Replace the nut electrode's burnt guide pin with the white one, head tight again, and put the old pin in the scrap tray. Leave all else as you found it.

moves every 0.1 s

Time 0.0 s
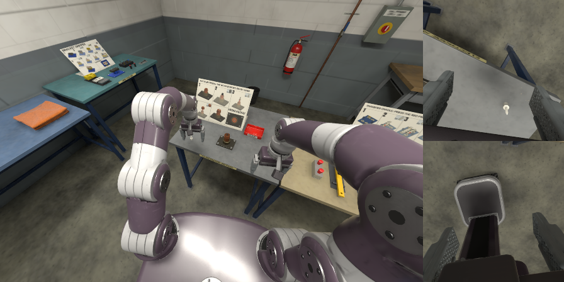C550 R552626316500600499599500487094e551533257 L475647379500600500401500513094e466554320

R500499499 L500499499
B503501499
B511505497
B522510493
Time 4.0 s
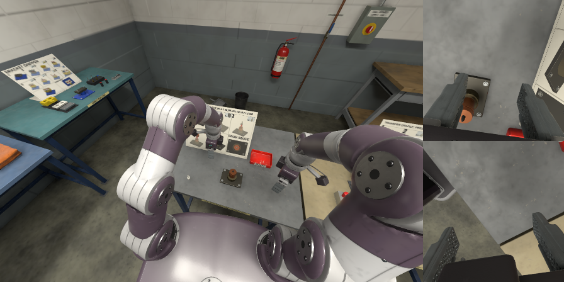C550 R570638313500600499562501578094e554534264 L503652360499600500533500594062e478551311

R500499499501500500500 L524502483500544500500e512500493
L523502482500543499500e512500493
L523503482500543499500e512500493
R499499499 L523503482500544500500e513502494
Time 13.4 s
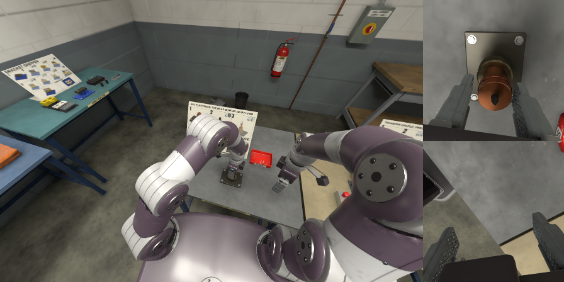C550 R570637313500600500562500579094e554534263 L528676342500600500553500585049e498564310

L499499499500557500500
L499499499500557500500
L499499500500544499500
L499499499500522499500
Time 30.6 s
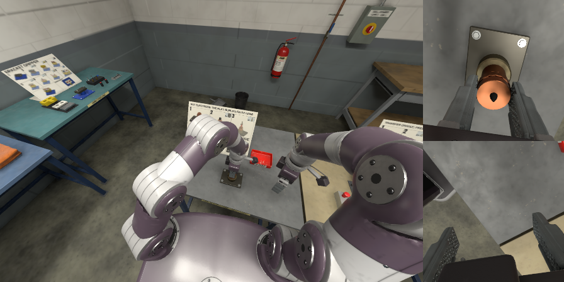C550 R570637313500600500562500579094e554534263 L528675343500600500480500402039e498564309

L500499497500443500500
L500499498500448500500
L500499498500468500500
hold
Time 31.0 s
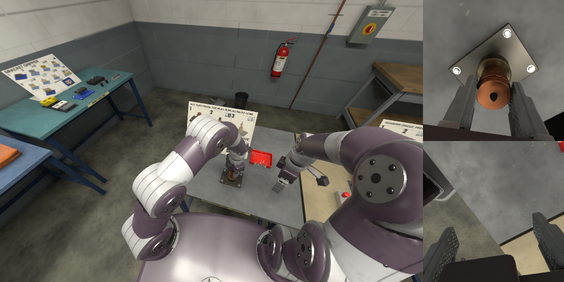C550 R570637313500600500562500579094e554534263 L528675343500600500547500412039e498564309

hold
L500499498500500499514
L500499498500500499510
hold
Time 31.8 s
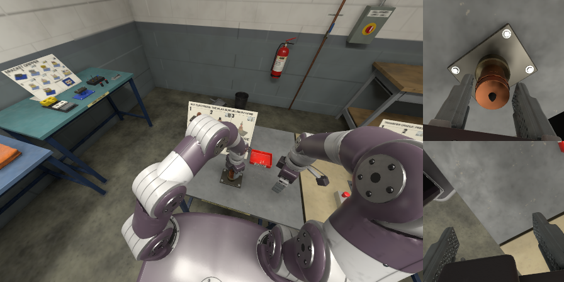C550 R570637313500600500562500579094e554534263 L528675342500600500542500409049e497564309

L499499499500552500500
L499499499500556500500
L499499499501557500500
L499499499501557500500
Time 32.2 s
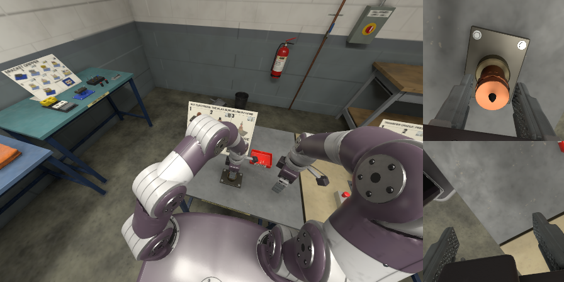C550 R570637313500600500562500579094e554534263 L528675343500600500465500406049e497564309

L500499499500557500500
L500499499500557500500
L499499499500557500500
L499499499500557500500
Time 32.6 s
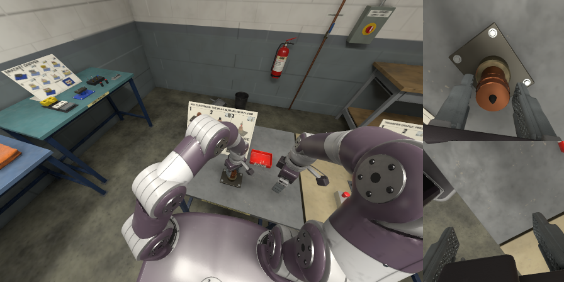C550 R570637313500600500562500579094e554534263 L529675342500600500407500463049e497564309

L499499499500557500500
L499499499500556500500
L499499499500557500500
L499499500500557500500
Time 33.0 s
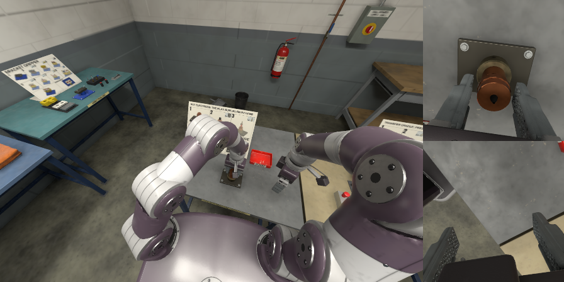C550 R570637313500600500562500579094e554534263 L529675342500600500410500544049e497564309

L499500499500557500500
L499500499501557500500
L499499499501557500500
L499499499500557500500
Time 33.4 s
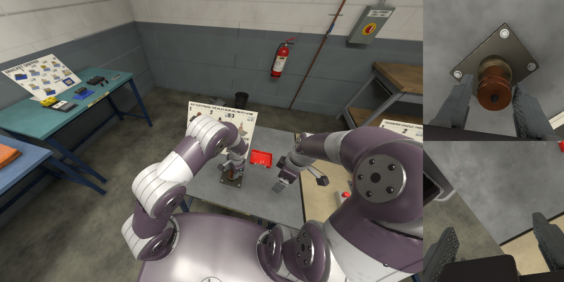C550 R570637313500600500562500579094e554534263 L529675343500600500473500596049e497565309

L499499499500557500500
L499499499500556500500
L499499499501556500500
L499499499501557500500
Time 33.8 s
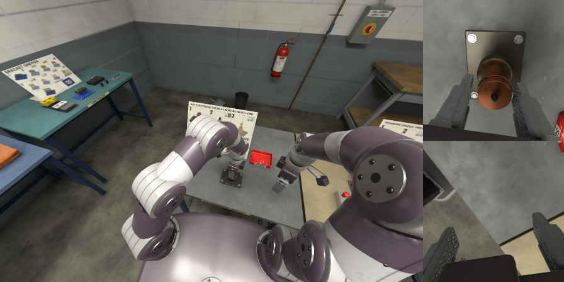C550 R570637313500600500562500579094e554534263 L529675343500600500552500585049e497565309

L499499499500557500500
L499499499500557500500
L499499499500543500500
L499499499500520500500
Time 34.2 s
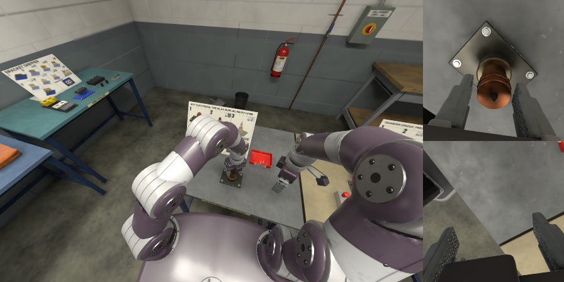C550 R570637313500600500562500579094e554534263 L528675342499600500597501525049e497565309

hold
L499500500501500499477
hold
L499499499500499500500
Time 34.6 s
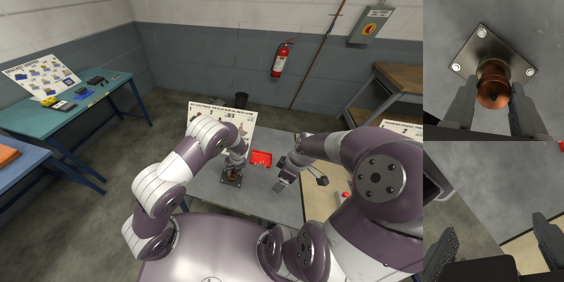C550 R570637313500600500562500579094e554534263 L528675343500600500598500521039e497565309

hold
hold
L499499499500486500500
L499499499500463500500
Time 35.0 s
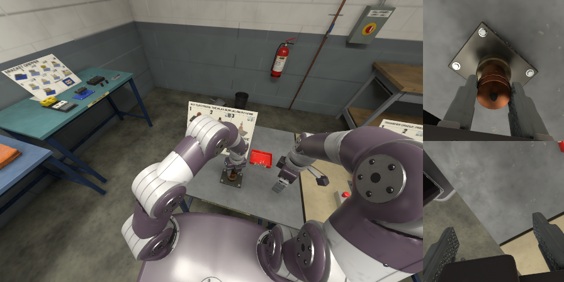C550 R570637313500600500562500579094e554534263 L529675343500600500596500528039e497565309

L499499499500448500500
L498498499500444500500
L498498499500443500500
L498498499500443500500
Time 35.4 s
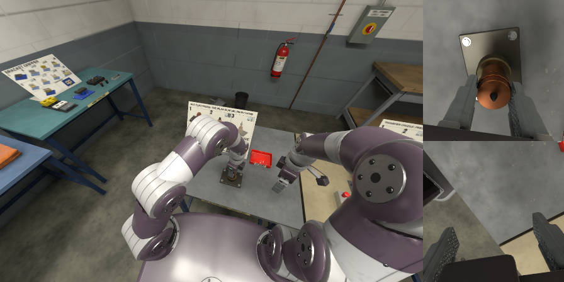C550 R570637313500600500562500579094e553534263 L528675343500600500547500588039e497565309

L498498498500443500500
L498498498500443500500
L498498498499443500500
L498498498499444500500
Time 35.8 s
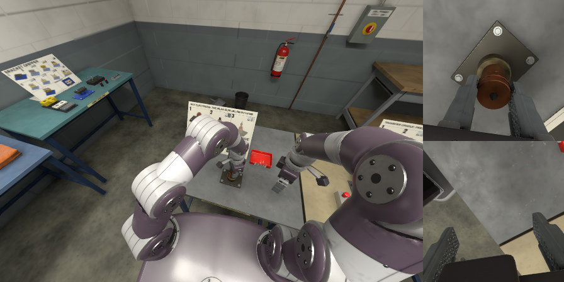C550 R570637313500600500562500579094e553534263 L529675343500600500467500594039e497565309

L498497497500443500500
L498497497500443500500
L498497497499443499500
L498497497499443499500
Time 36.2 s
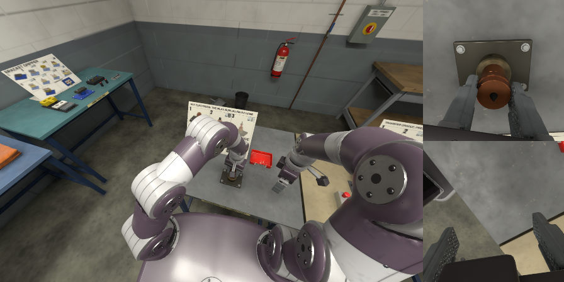C550 R570637313500600500562500579094e553534262 L529675343500600501408500539039e497564308

L498497497499443500500
L499497497499444500500
L499497497499444499500
L499496497500443499500
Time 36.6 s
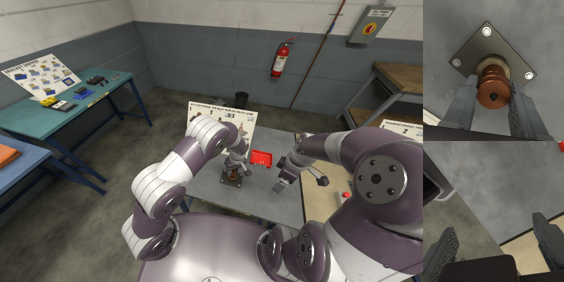C550 R570637313500600500562500579094e553534262 L528675343500600500409500458039e497564308

L499496497500443499500
L499496497500443499500
L500496497500443499500
L500496497500443499500
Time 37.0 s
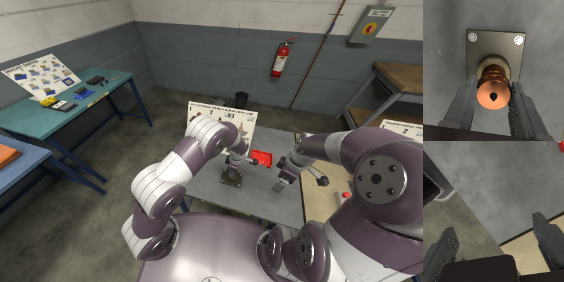C550 R570637313500600500562500579094e553534262 L528674342499600500470500405039e497564308

L500496497500443499500
L500496498500444499500
L500498498499458500500
L500498499499480500500
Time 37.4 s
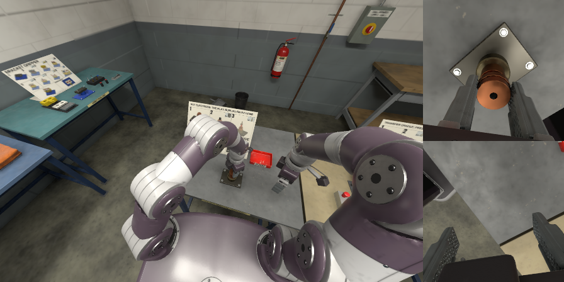C550 R570637313500600500562500579094e554534263 L528674343500600500543500410039e497564309

L499499499
hold
hold
L500493499
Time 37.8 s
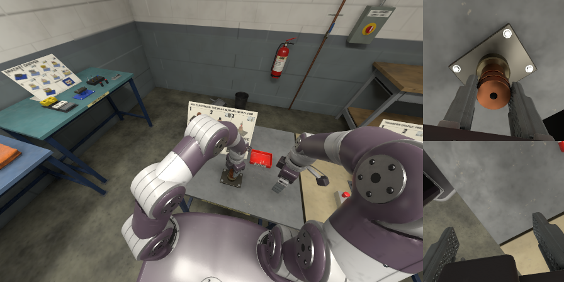C550 R570637313500600500562500579094e554534263 L528674343500600500547500412039e497564309

L500486499
L499481499
L499479499
L498479500
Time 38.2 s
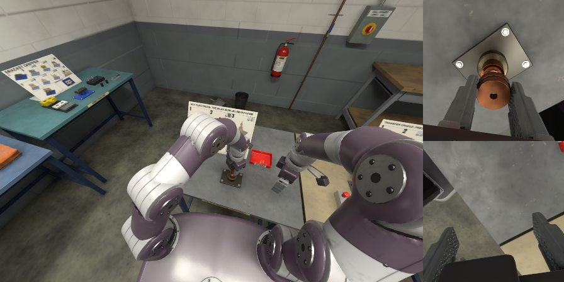C550 R570637313500600500562500579094e554534263 L528667343500600500547500412039e495560307

R499499499500500500488 L496480501
R493503503 L489483505500498500500
R483508510500500500481 L481485510500496500500
R472513519 L471488516500493500500
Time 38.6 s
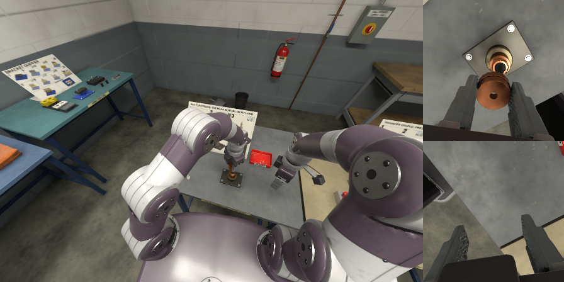C550 R567639316500600500562500579063e553535266 L524660345500600500550500413039e490556306

R464517525500501500480 L461491522500491500500
R459520528 L454493525500490501500
R457522529501502500494 L452493526501490501500
R456522529 L453492526501490501500
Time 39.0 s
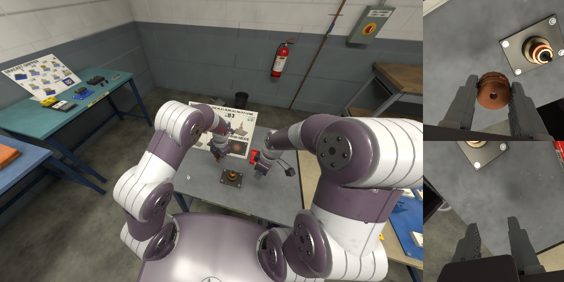C550 R552647326501600499563500577037e551538280 L507657355501600500561499421039e481554309

R456521529501501501500 L453492525501490501500
R458522528501501502500 L453493526501490501500
R460523527 L453493526500490501500
R468524521501501501500 L454493526500490500500
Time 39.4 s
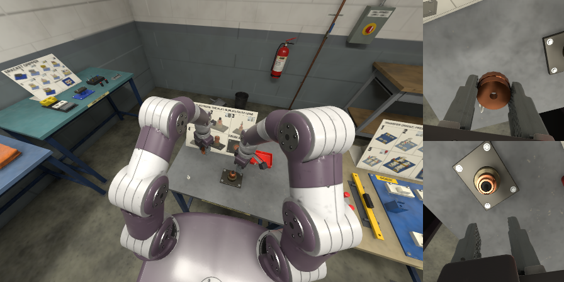C550 R534657338501600499564500576037e543546294 L488654366500600500572500431039e472554313

R479524513 L454493526501490500500
R490517506 L455493525501490501500
R496507502 L457492524500490501500
L464493520500492501500
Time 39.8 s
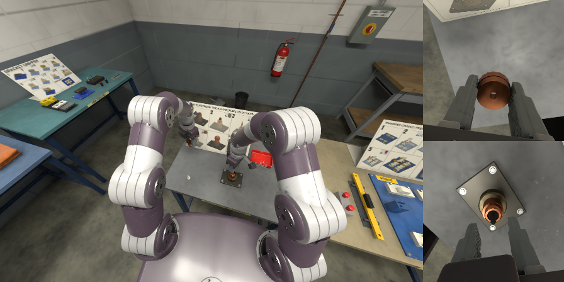C550 R529664342501600499565500576037e539552301 L469652376501600500582499442039e463556318

L473495515501494501500
L484497508
L494498503
hold
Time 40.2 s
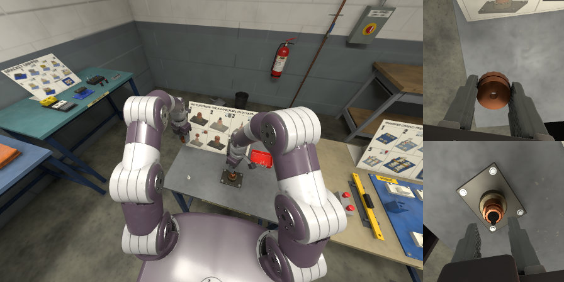C550 R529664342500600500565500576037e539552301 L461651381500600500585500447039e459557321

L501499499500499500500
hold
hold
L501498499
R501499498
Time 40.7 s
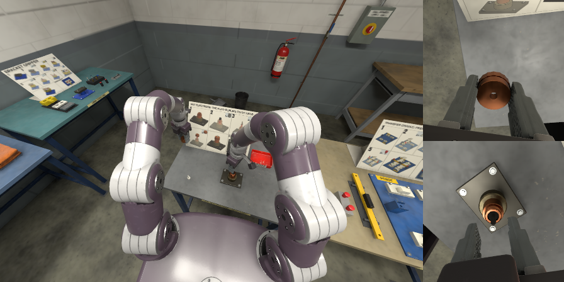C550 R529664342500600500565500576037e539552301 L461651381500600500585500447039e459557321

R502499498 L503498498
hold
hold
L500498499
hold
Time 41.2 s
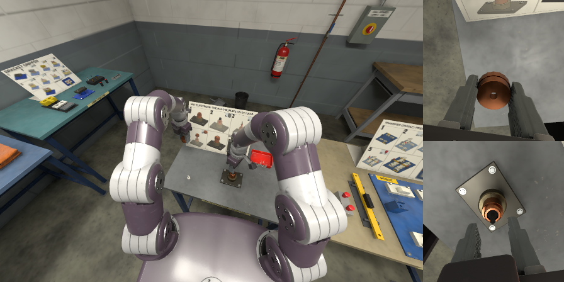C550 R529664342500600500565500576037e539551300 L462651381500600500585500447039e460557321

R500501499500500500490
R501507498
R501513498501501500500
R501515498
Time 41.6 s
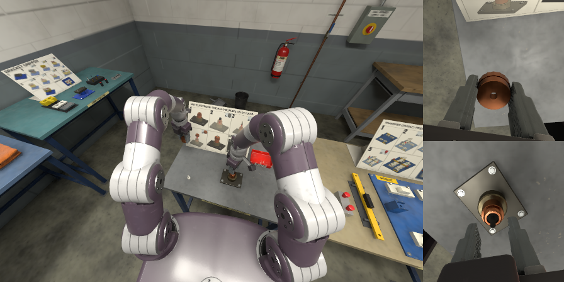C550 R529668342500600500566500575037e539553302 L461651381500600500585500447039e460557321

R500514498
R500513498500500501500
R500511498
R501507499
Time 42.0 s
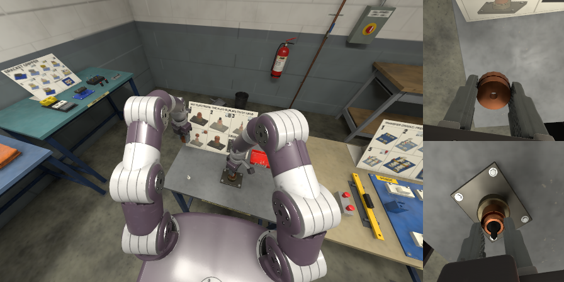C550 R529674341500600500566500575027e538556305 L462651381500600500585500447039e460557321

hold
hold
R500499498500500500474
hold
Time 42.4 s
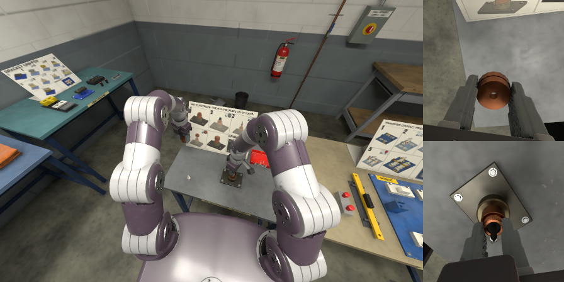C550 R529674341500600500566500575008e538557306 L461651381500600500585500447039e460557321

hold
hold
hold
hold
R500491499
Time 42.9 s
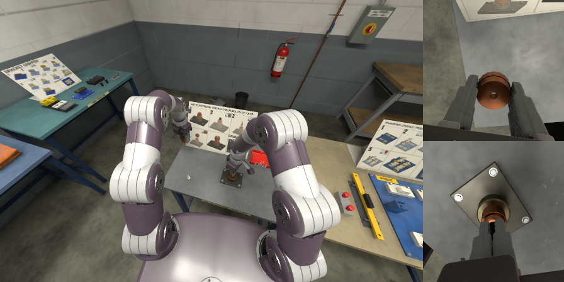C550 R529674341500600500566500575006e538557306 L461651381500600500585500447039e460557321

R501482499
R501478499
R503479500
R510483505500499500500
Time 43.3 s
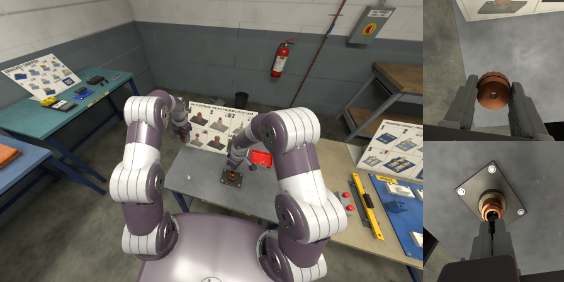C550 R530665342500600500565500576006e540552301 L462651381500600500585500447039e460557321

R518487510
R528495517500498499500
R536501523500497499500
R541503526501496499500
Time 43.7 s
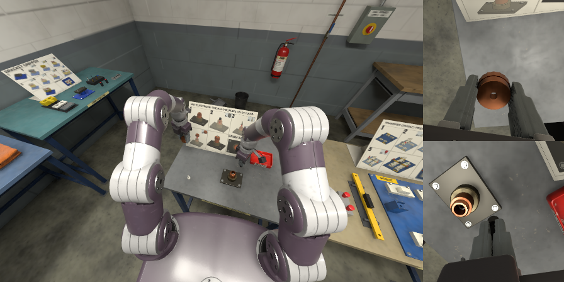C550 R542664350499600499563501578006e546553304 L462651381500600500585500447039e460557321

R543504526501496499500
R543504526501497499500
R543504526501497499500
R543504526501497499500
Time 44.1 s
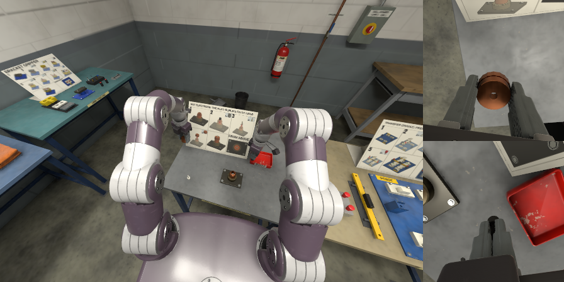C550 R560666362499600500559500581006e555559310 L461651381500600500585500447039e459557321

R542504526501496499500
R540506525501496499500
R537509523501497499500
R527514516
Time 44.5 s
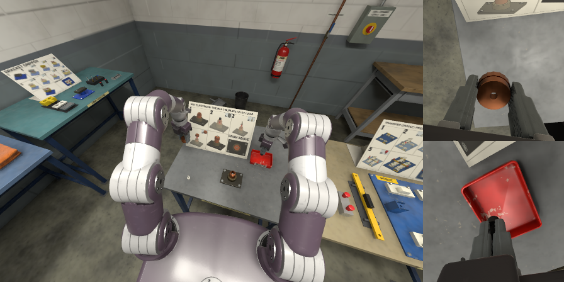C550 R576669372500600500555500584006e564567317 L461651380500600500585500447039e459557320

R515516509
R506511503
hold
R499500499500499500500
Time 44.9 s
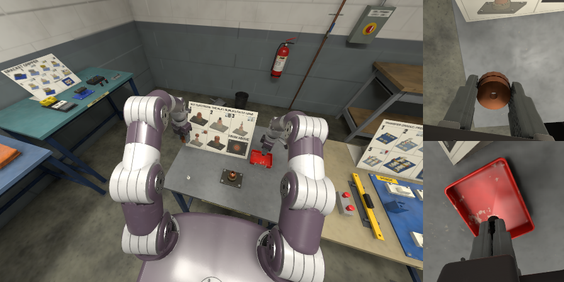C550 R578673373500600501555499584006e566572319 L461651380500600500585500447039e459557320

R499499499
hold
R500501499
R500510498
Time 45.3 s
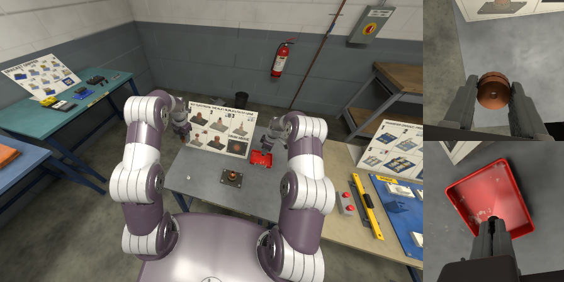C550 R578674374500600500554500584006e566572320 L461651380500600500585500447039e459557320

R500520497
R500525498
R500524499
R500519499
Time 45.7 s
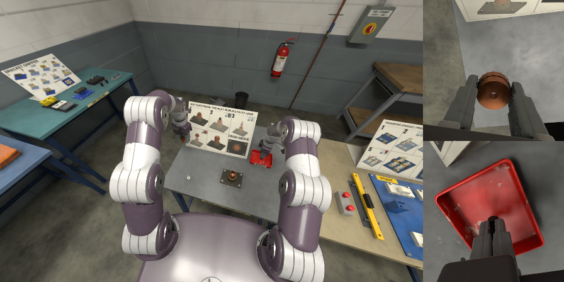C550 R578684373500600500554500584006e567578322 L461651380500600500585500447039e459557320

R499512499
R499505499
hold
R500499499
hold
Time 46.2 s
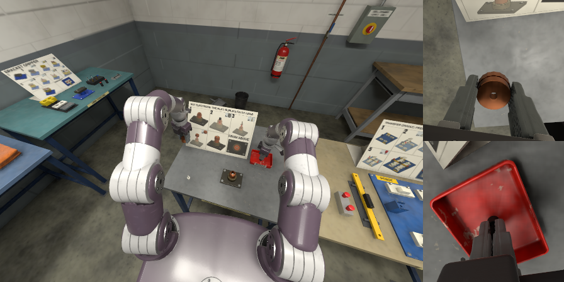C550 R578686373500600500554500584006e567581323 L461651380500600500585500447039e459557320

R500499499500500500520
hold
hold
hold
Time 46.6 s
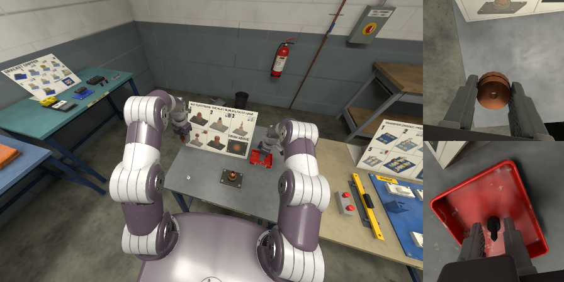C550 R578687373500600500554500584026e567581323 L461651380500600500585500447039e459557320

R500497499
R500486499
R498474498
R488470495500497500500
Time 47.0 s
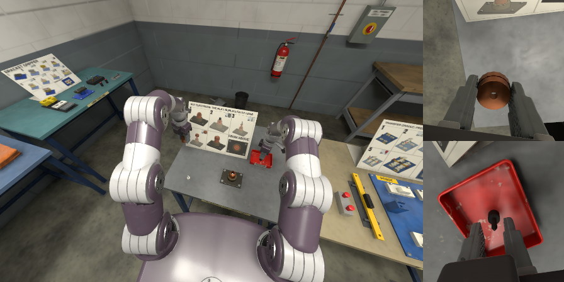C550 R577680373500600501554500584026e566577322 L461651380500600500585500447039e459557320

R474473491500493500504
R460483487500490500500
R450493485500488500500
R446498484499486500500
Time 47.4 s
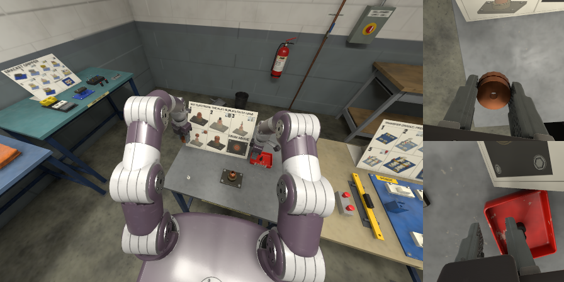C550 R560674368501600501540499592030e558568318 L461651380500600500585500447039e459557321

R445498483499486501500
R445498482500486501500
R446498483500486501503
R446499483499486501500
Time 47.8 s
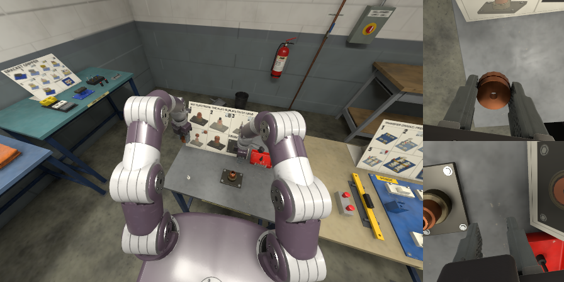C550 R537673361500600501521499598033e545564314 L461651381500600500585500447039e460557321

R445499483499486501496
R445499483500486500500
R446498483500486500500
R446498483500486501500
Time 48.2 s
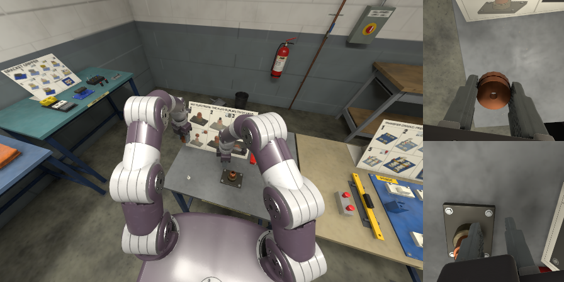C550 R515673354501600501501499600030e532563311 L462651381500600500585500447039e460557321

R445498483500486501500
R445498483500486501500
R446498483499486501500
R446498483499486501500
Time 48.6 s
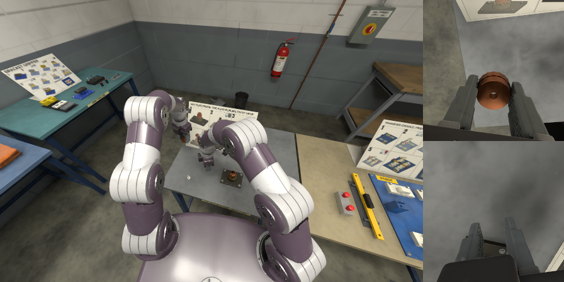C550 R492672348501600500480500598030e520564306 L462651381500600500585500447039e460557321

R446498483500486501500
R447500483500486501500
R450503484500487501500
R463510488500490501500
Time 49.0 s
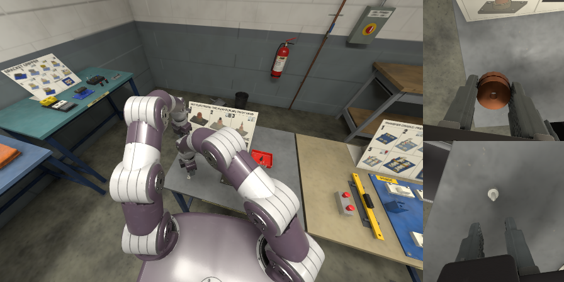C550 R471673341501600500462500593030e508569303 L462651381500600500585500447039e460557321

R478516493500494501500
R491512496
R498505498
hold
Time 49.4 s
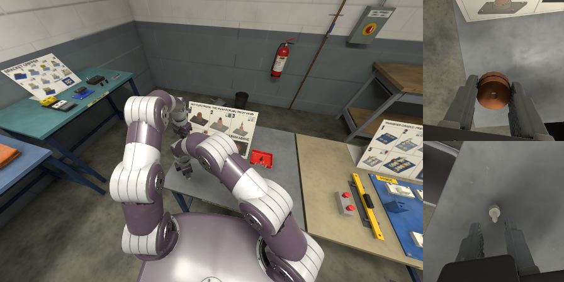C550 R467677340500600500459500591030e504574302 L462651381500600500585500447039e460557321

hold
R500507500500500501500
R500515501
R501518501
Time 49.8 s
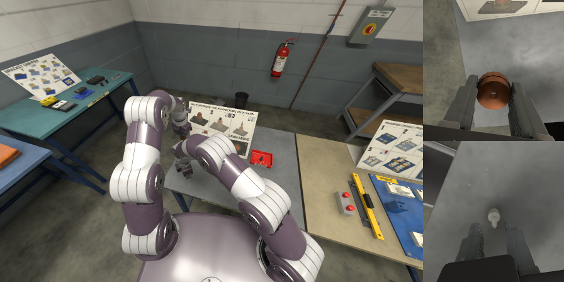C550 R467681341500600500459500591030e503576304 L462651381500600500585500447039e460557321

R501516501
R501514500
R501512499
R501507498
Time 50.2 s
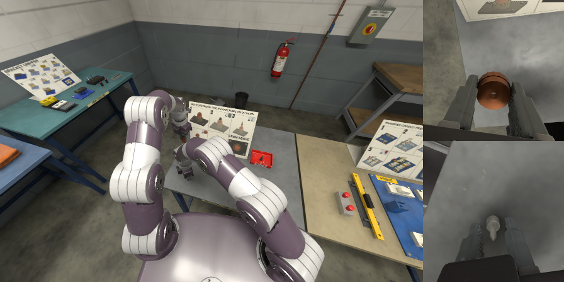C550 R467687341500600500459500591030e502580305 L462651381500600500585500447039e460557321

hold
hold
R501499499500500500471
hold
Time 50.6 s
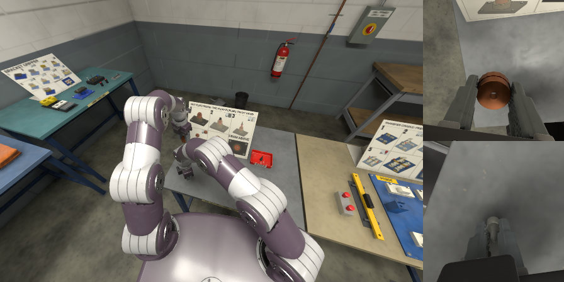C550 R467688341500600500459500591007e502581305 L462651381500600500585500447039e460557321

hold
hold
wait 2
R502487499
R505476499
